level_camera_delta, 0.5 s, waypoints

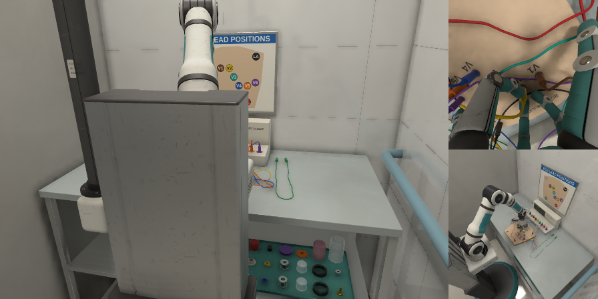R -73 519 1179, 0 100 0, 32 0 95, 16, tips 0 -10 129, 111 -36 130, 13 18 142, -7 13 131, -111 -36 130. Base. Camera 570, -1 35 94, 100 3 0

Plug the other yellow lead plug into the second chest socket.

R501502500500500500507t500489504i501500499m497497491r495501502l498500500 B500500500
